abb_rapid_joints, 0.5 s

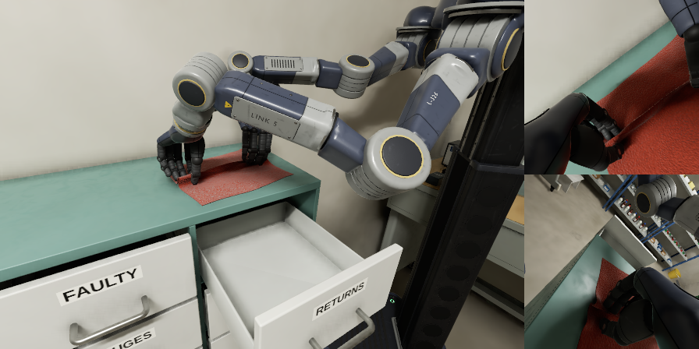R joints -46 78 66 28 -26 -98 -111, 486 198 1036, 8 10 -99, -68 74 2, 14, tips 14 30 125, 21 60 126, 4 58 126, -12 59 122, -28 64 110. L joints 50 60 -49 65 68 -80 -42, 595 338 1035, 1 -1 -100, -77 63 -1, 11, tips 15 -31 124, 21 -55 126, 4 -58 125, -12 -59 122, -28 -61 109. Torso joints 678. Camera 327 814 1285, 20 -88 -42, -97 -24 3
T_ROB_R: MoveAbsJ [-46.4,78.4,66.3,28.5,-25.8,-98.4,-111.4], vmax, fine, tool0;
T_ROB_R: g_MoveTo 14.2;
T_ROB_R: Set_thumb [14.4,30.1,124.6];
T_ROB_R: Set_index [20.9,60.4,125.6];
T_ROB_R: Set_middle [4.1,58.3,125.6];
T_ROB_R: Set_ring [-12.4,58.7,121.9];
T_ROB_R: Set_little [-27.9,63.9,109.6];
T_ROB_L: MoveAbsJ [50.0,59.9,-48.5,65.1,68.3,-79.7,-41.9], vmax, fine, tool0;
T_ROB_L: g_MoveTo 10.8;
T_ROB_L: Set_thumb [15.0,-30.7,124.4];
T_ROB_L: Set_index [20.9,-55.0,125.9];
T_ROB_L: Set_middle [4.2,-58.0,125.4];
T_ROB_L: Set_ring [-12.4,-59.0,121.7];
T_ROB_L: Set_little [-28.0,-60.9,109.5];
Set_torso [677.8];

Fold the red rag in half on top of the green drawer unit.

T_ROB_R: MoveAbsJ [-46.1,78.3,66.4,27.9,-25.8,-98.2,-111.3], vmax, fine, tool0;
T_ROB_R: g_MoveTo 0.0;
T_ROB_R: Set_thumb [14.9,40.9,123.7];
T_ROB_R: Set_index [20.9,49.1,125.0];
T_ROB_R: Set_middle [4.0,47.2,124.9];
T_ROB_R: Set_ring [-12.5,47.2,122.0];
T_ROB_R: Set_little [-27.1,52.4,109.7];
T_ROB_L: MoveAbsJ [49.8,59.8,-48.6,64.7,68.2,-79.5,-42.1], vmax, fine, tool0;
T_ROB_L: g_MoveTo 0.0;
T_ROB_L: Set_thumb [15.2,-39.8,124.4];
T_ROB_L: Set_index [21.0,-46.4,124.0];
T_ROB_L: Set_middle [4.2,-48.4,125.4];
T_ROB_L: Set_ring [-12.4,-49.4,121.8];
T_ROB_L: Set_little [-27.0,-49.4,109.6];
